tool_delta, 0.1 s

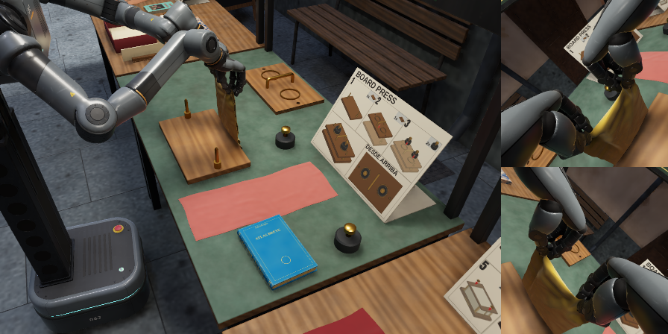R -70 668 1162, 1 100 1, 72 -1 69, 0, tips 17 43 122, 24 55 125, 6 54 124, -13 48 120. L -117 668 1267, 0 100 0, -100 0 -7, 0, tips 16 -45 121, 24 -56 125, 6 -55 124, -13 -49 121. Base. Camera 899, 0 65 76, 100 1 0

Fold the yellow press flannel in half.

R500500500t505528485i498480491m500491495r500500500 L500500500t505474485i498522490m500509496r500500500 B500500500
